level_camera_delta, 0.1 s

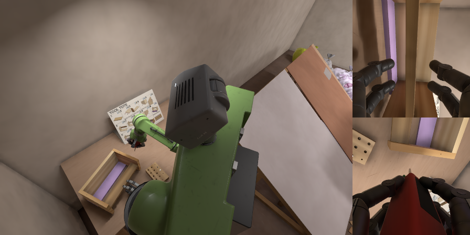R -220 883 590, -26 95 16, -94 -29 19, 18, tips 21 -16 144, 18 19 146, -18 16 145, -18 -16 145. L -267 1071 386, -91 8 41, -7 -100 3, 51, tips 18 34 147, 18 -33 147, -18 -33 147, -18 34 146. Base. Camera 1158, 3 74 68, 100 -3 0

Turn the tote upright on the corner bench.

R535527472496488489485t497533480i502450464m500454466r500547466 L507498497500500500499t500500500i500500500m500500500r500500500 B500500500
